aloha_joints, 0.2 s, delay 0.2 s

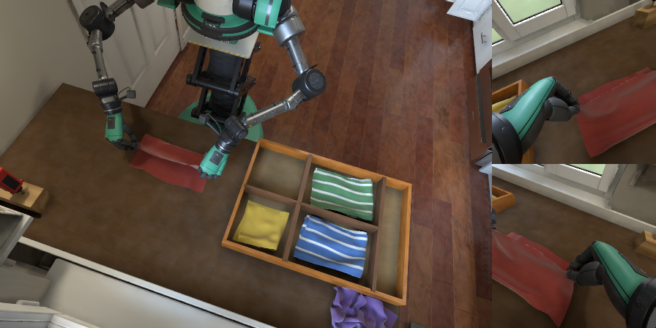R joints 62 48 -58 95 62 -51 44, 603 -128 810, -7 42 -91, 99 10 -3, 0, tips 16 39 126, 22 49 125, 4 46 125, -13 47 122, -27 48 110. L joints 62 45 -56 92 58 -55 43, 614 133 809, -7 -36 -93, -100 9 4, 0, tips 15 -44 124, 20 -51 126, 4 -50 127, -13 -47 122, -28 -49 109. Torso joints 190. Base. Camera 1051 363 1764, -47 -8 -88, -30 95 7
[1.085, 0.781, -0.983, 1.614, 1.017, -0.962, 0.745, 0.00, 0.015, -0.044, 0.124, 0.020, -0.051, 0.126, 0.004, -0.050, 0.127, -0.013, -0.047, 0.122, -0.028, -0.049, 0.109, 1.088, 0.831, -1.020, 1.652, 1.086, -0.887, 0.760, 0.00, 0.016, 0.039, 0.126, 0.022, 0.049, 0.125, 0.004, 0.046, 0.125, -0.013, 0.047, 0.122, -0.027, 0.048, 0.110, 0.190, 0.000, 0.000, 0.000]

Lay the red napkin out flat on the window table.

[1.139, 0.655, -1.001, 1.376, 1.115, -1.026, 0.633, 0.00, 0.018, -0.072, 0.110, 0.019, -0.033, 0.118, 0.005, -0.040, 0.120, -0.013, -0.047, 0.122, -0.028, -0.049, 0.109, 1.135, 0.717, -1.034, 1.435, 1.198, -0.959, 0.638, 0.00, 0.016, 0.058, 0.119, 0.020, 0.040, 0.122, 0.004, 0.042, 0.123, -0.013, 0.047, 0.122, -0.028, 0.048, 0.110, 0.190, 0.000, 0.000, 0.000]
